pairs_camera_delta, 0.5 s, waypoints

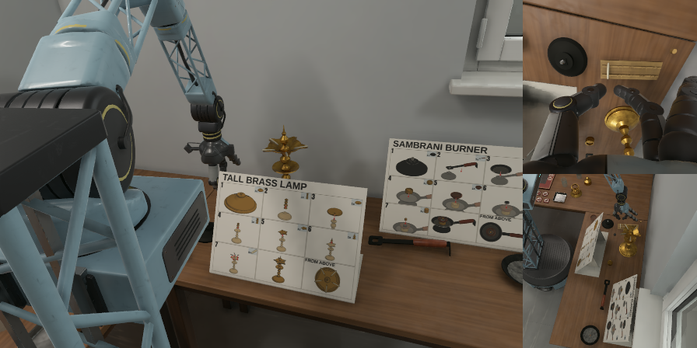R -140 32 1304, 9 84 54, 20 -54 81, 12, tips 0 -18 176, 30 122 159, 0 17 179, -30 123 158. Camera 805, -7 -86 -50

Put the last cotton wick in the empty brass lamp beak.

position x=+5 y=+85 z=+50 rotation rx=+0.4 ry=-0.6 rz=-0.3 grip=+1 thumb thumb_x=+0 thumb_y=+0 thumb_z=+0 index index_x=+0 index_y=+4 index_z=-4 middle middle_x=+0 middle_y=+0 middle_z=+0 ring ring_x=+0 ring_y=+2 ring_z=-2
